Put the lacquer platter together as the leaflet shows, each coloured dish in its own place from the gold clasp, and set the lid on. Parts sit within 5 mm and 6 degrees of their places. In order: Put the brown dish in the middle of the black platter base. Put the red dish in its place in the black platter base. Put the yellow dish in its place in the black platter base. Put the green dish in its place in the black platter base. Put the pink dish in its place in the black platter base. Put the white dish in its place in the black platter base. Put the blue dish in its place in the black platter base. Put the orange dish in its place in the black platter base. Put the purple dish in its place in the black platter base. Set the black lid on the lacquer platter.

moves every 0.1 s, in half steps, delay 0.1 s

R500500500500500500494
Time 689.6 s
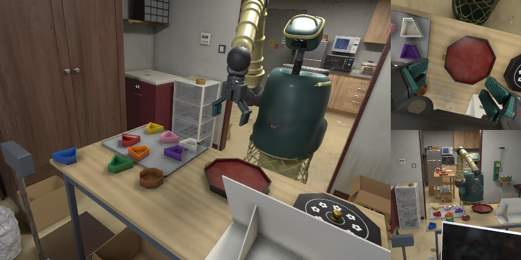C524 R544580456500600500578500437112e572463557

R498500498
R492500497
R473500491500498500500
R450500484
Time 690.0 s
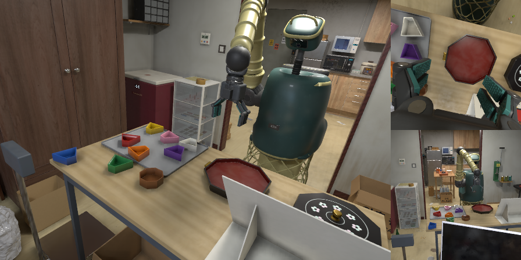C524 R542580456500600500578500437106e572463556

R425500475500496500500
R402500467500494500500
R389500463500494500500
R385506461500494500500
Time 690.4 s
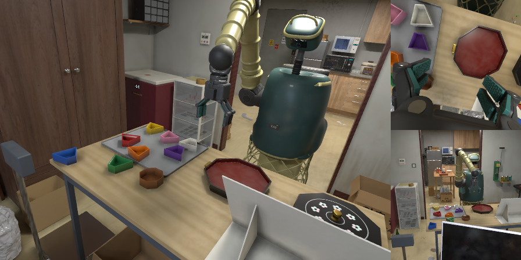C524 R525580450501600500580500440106e562467552

R385520459498494502500
R385540461498494502500
R385562461500494502500
R385582461500496502500
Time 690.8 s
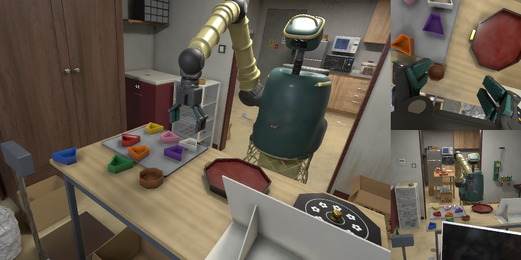C524 R499586441501600500583500444106e546477543

R391596462498496502500e419580447
R403600465498494502500
R425600475
R452600483498498502500
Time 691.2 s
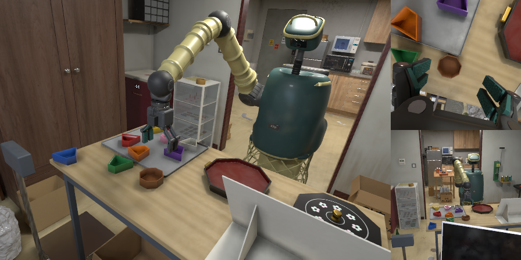C524 R477606434501600501585500447106e528494531

R477590493
R492576497
R500554500
R502530500
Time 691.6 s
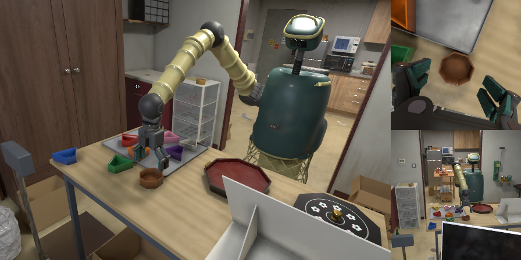C524 R472625433500600501585500447106e521506524

R502510500
R502502500
hold
hold
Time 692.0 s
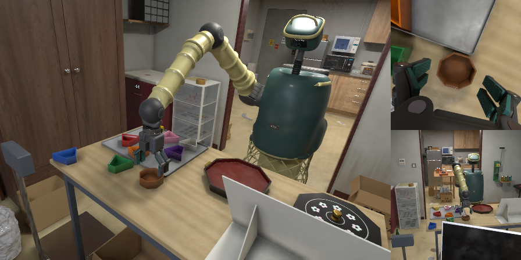C524 R472627433500600500585500447106e521507523

hold
hold
hold
R502498500
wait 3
R500510500
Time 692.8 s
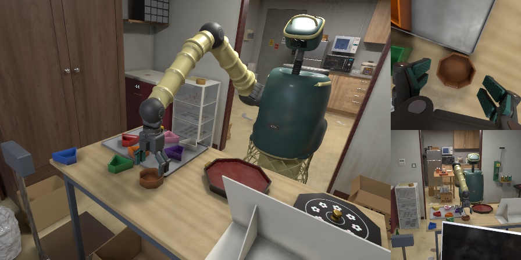C524 R472627433500600500585500447106e521507523

R500522500500498500500
R502534500
R502538498
R500536500
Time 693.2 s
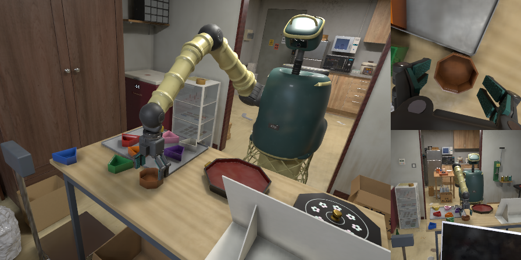C524 R472633432500600500585500448106e520509522

R500528500
R500516500
R502508500
hold
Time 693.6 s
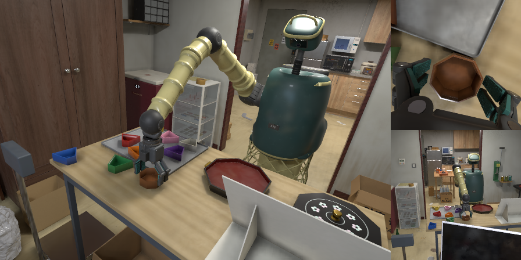C524 R472638432500600500585500448106e519512520

hold
R500500500500500500460
R500498500500500500460
R500498500500500500460
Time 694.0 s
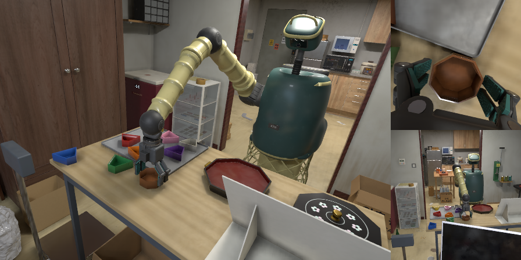C524 R472638432500600500585500448098e519512520

R502500500500500500460
R500500500500500500490
R500500500500500500490
R500500500500500500490
hold
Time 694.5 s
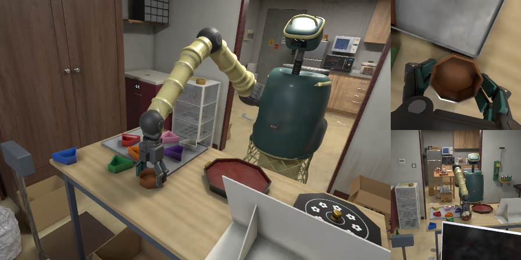C524 R472638432500600500585500448090e519512520

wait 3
R502490502
R502474502
R502444502e505476522
R502420502
R510418503
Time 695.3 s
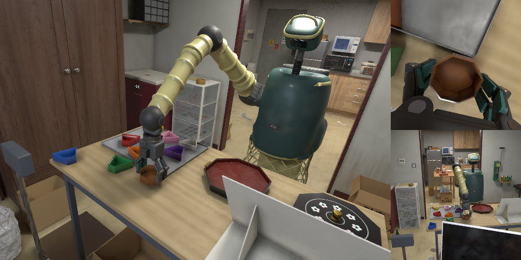C524 R472635433500600500585500448090e520509522

R527434503
R555462506
R584482510500502500500
R608494514
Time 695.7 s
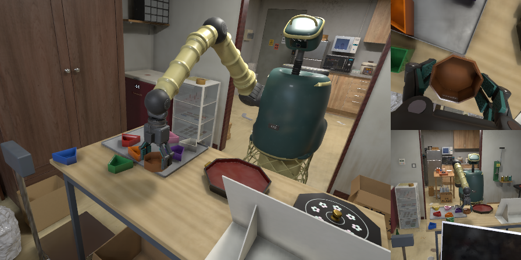C524 R476619433500600500585500448090e525501527

R623498516500502498500
R629500517502504498500
R629500517
R625498516
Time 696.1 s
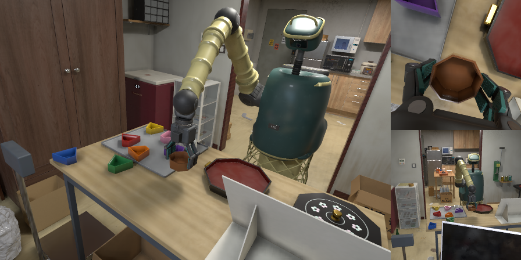C524 R503618437500600499584500446090e539490528

R625498516500502498500e563464505
R627500516e565466505
R627500516500502500500e569470502
R623500516502502500500e568474500
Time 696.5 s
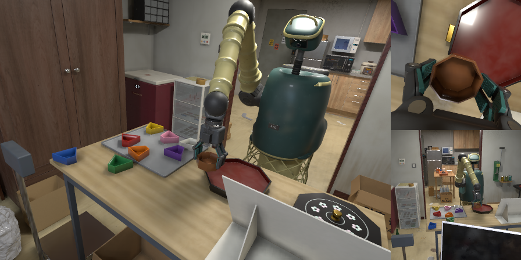C524 R530618440500600499583500445090e554481528

R612498515502502498500e564478501
R588500512e551484502
R563506509e532492498
R535522504e513504488
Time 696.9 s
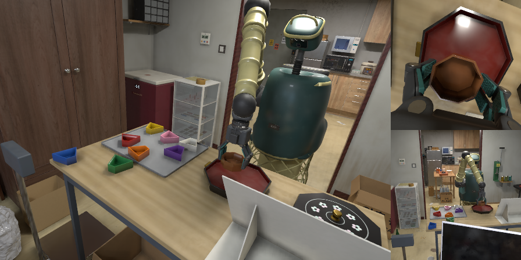C524 R554618443499600500583501444090e569476528

R514536502e500512480
R504536500e494514481
R500524500e496510486
R500510500e499504494
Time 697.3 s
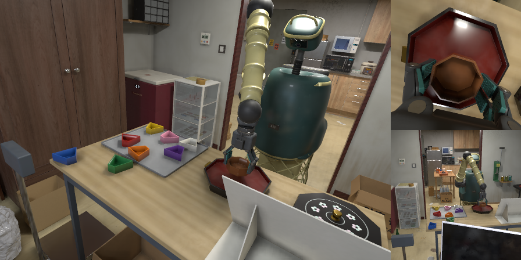C524 R559625444500600500583500444090e571478524

Re500502498
hold
R500500500
R500500500
R500506500
R500512500
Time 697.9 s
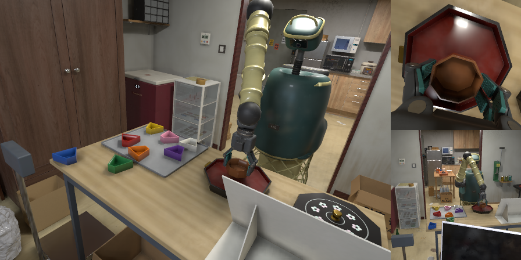C524 R559626444500600500583500444090e570479524

R500518500
R500522500
R500524500
R500522500
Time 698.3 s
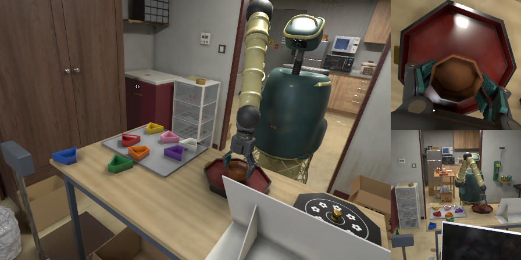C524 R559629444500600500583500444090e570481521

R500518500
R502512500
R502506500
hold
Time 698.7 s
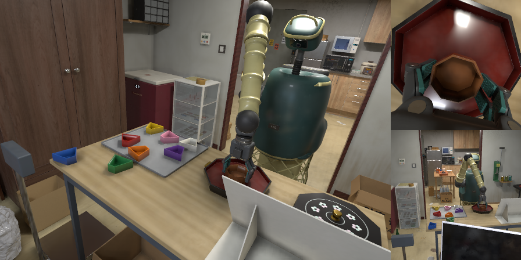C524 R558634444500600500583500444090e570483519

R500500502
hold
R500500500500502500500
hold
R500500500500500500515
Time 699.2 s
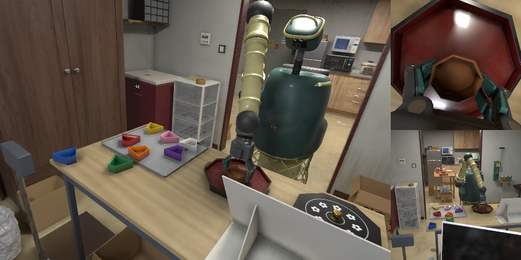C524 R559634444500600500582500443090e570483518

hold
hold
hold
hold
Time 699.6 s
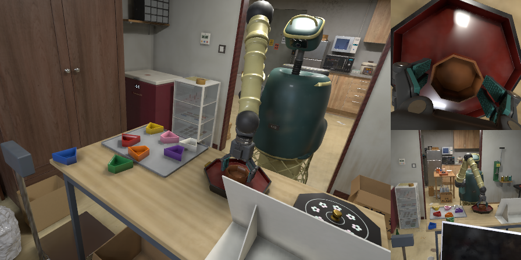C524 R559634444500600500582500443105e570483518

hold
R500490500
R500474500
R500446500
R498430502
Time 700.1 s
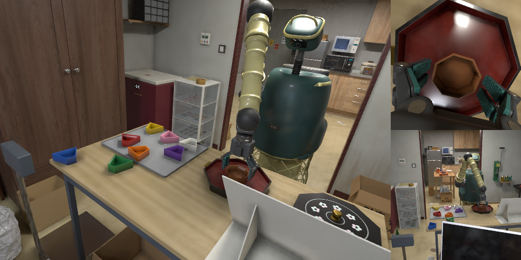C524 R559630444500600500582500443105e570481520

R485438510500504500500
R466462520500510500460
R435484534500516500460
R411496547500522500460
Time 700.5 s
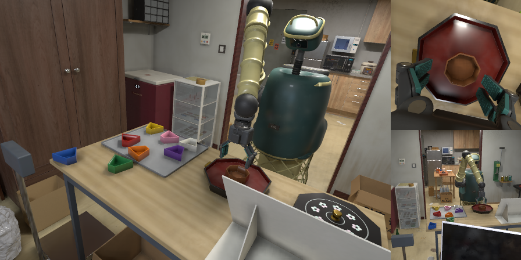C524 R555619446500600500580500441102e571476529

R396500556500526500460e450494534
R390500559500526500461e448496534
R386500561502526500500e452498534
R388498561502528500500
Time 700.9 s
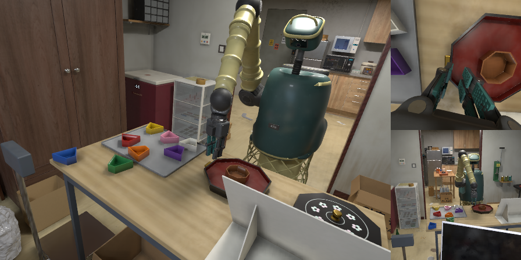C524 R534619457500600499569499427025e560474536

R388498561500528502500
R388498561500528502500
R386500559502528502500
R386502559502528502500
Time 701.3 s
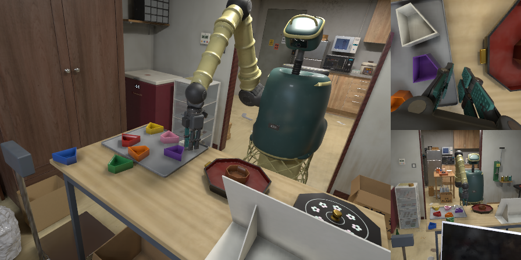C524 R506619472501600499550499413022e550474544

R384502560500528502500
R386502561500528502500e449514526
R382502562500528502500e449518526
R383502564502528502500e452520524
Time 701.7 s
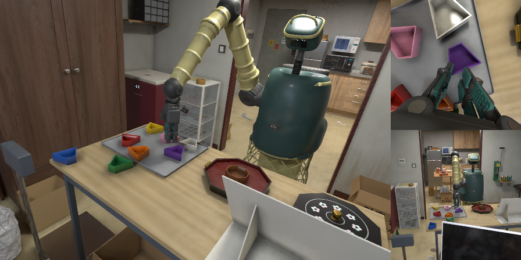C524 R482619486501600499531499405022e540477550

R386500561502526502500e454520521
R386498561500528502500
R386498561500528502500
R386498561500528502500
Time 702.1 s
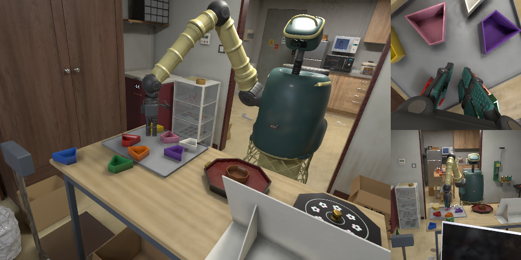C524 R457619499501600499510499401022e529482556

R396498556500526502500
R405498551502524502500
R430498536502516502500
R452502524500510502500
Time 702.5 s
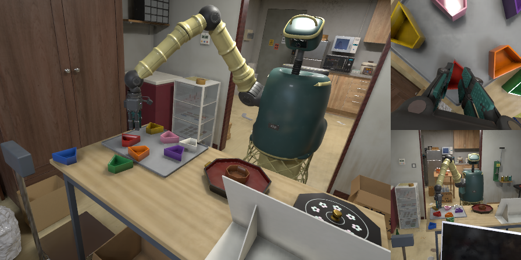C524 R435619512501600500492500400022e519488559

R477508513500506502500
R493516505
R502520500
R502520500
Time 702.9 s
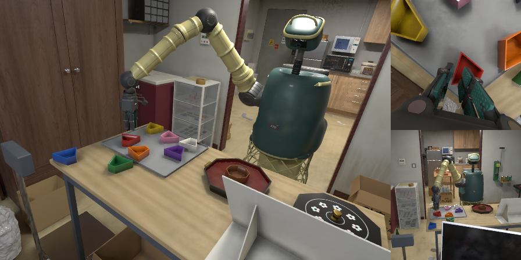C524 R430622514500600500488500401022e515491559

R502512500
hold
hold
hold
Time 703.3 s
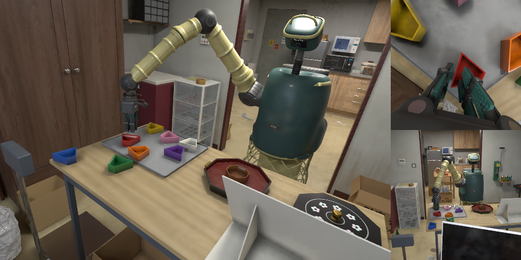C524 R430624514500600500488500401022e514492558

R500508500
R500520500
R502530498
R502534498
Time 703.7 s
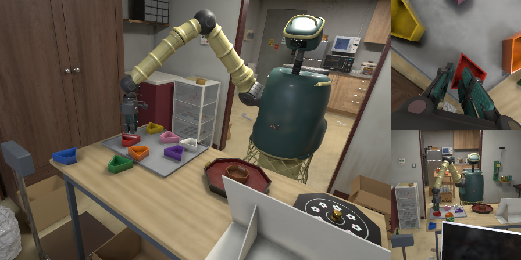C524 R430627514500600500488500401022e513493558

R502530500
R502522500
R502512500
R502506500
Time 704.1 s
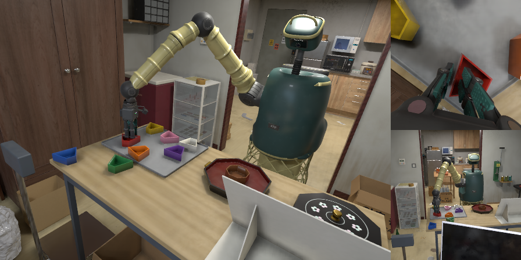C524 R430633514500600500488500401022e511496556

hold
R500500500
R500500500500500500478
hold
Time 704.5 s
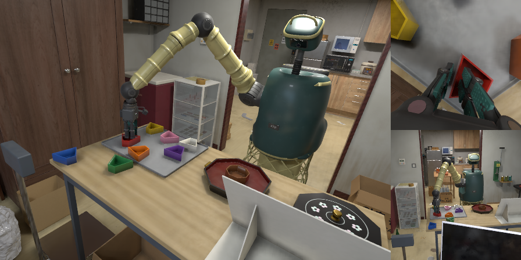C524 R430634514500600500488500401022e511496556

hold
R502498500
hold
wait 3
R500488500
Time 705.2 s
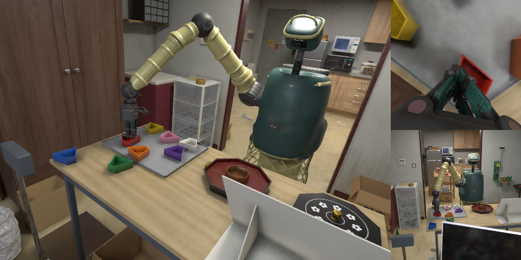C524 R430634514500600500488500401002e511496556

R500472500
R502444500e517476522
R504420498e527466525
R513422492500496500500e532464518
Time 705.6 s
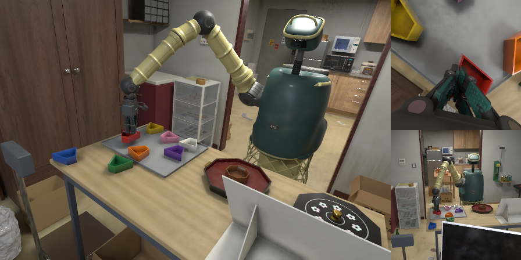C524 R430625514500600500488500401002e513493558

R528440485500490500500e533468508
R555468469500484500500
R582488458500476500500
R603498450500470500500
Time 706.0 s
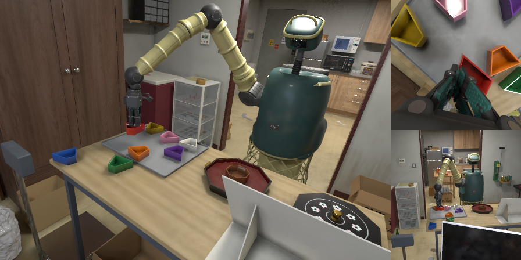C524 R439615509500600500497500400002e520486561

R614498442500466498500
R616498440500466498500
R616498442500464498500
R616498442500464498500e541478493
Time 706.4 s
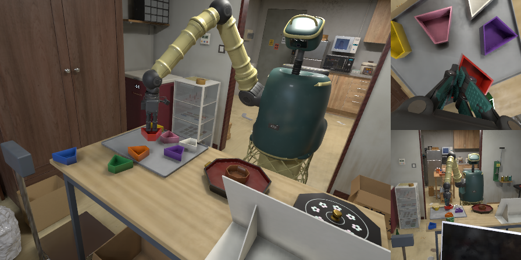C524 R463615497500600500522500402002e531479557

R616498442500464498500e539480491
R616498442500464498500e539484487
R614498442500466498500e539484485
R616498442500466500500e538488483
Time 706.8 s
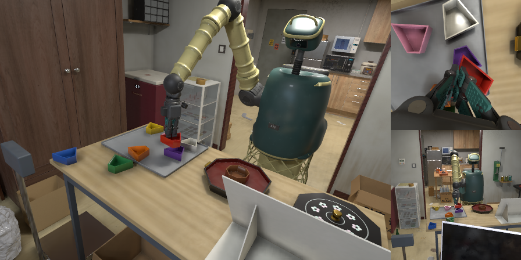C524 R488615484500600500547500412002e541475554

R616500442500466498500e536490482
R616500440500466498500e536492478
R614498439498466498500
R610498443498466498500
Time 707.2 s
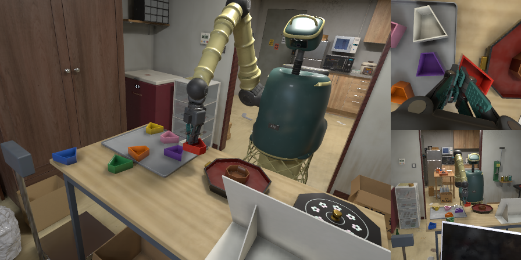C524 R513615472499600501568501427002e550472549

R599500448500470498500
R572502461500478498500
R547506474500486498500
R523510487498492498500
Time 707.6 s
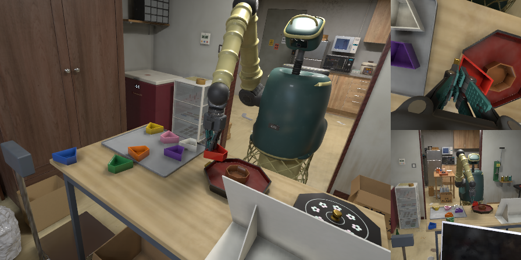C524 R531615462500600501581501442002e557472543

R507514495
R502510500
R500504500
hold
